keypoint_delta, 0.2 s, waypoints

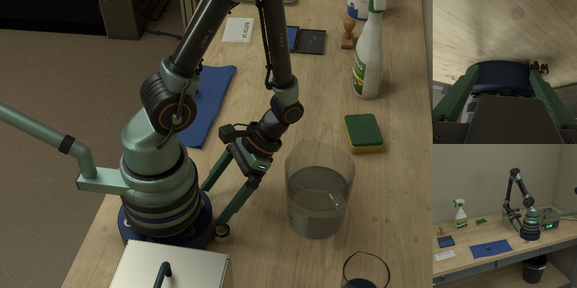R -56 792 681, -58 78 -21, 34 0 -94, 80. Camera 825, -5 69 73, 100 7 0

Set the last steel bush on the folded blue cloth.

R499501503501499492502501502
